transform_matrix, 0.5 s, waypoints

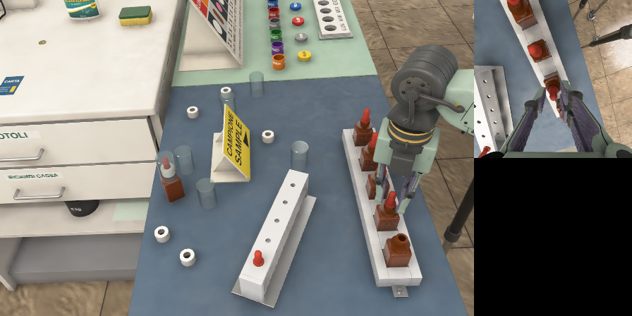R 471 156 110, 0 0 -100, -92 40 0, 26. Base. Camera 697 639 715, 5 -70 -71, -100 1 -8
matrix: -0.400 -0.916 0.000 0.471 -0.916 0.400 0.000 0.156 0.000 0.000 -1.000 0.110; gripper: 0.026
base: 0.000 0.000 0.000

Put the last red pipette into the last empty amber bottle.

matrix: -0.401 -0.916 0.001 0.497 -0.916 0.401 0.001 0.168 -0.001 -0.001 -1.000 0.154
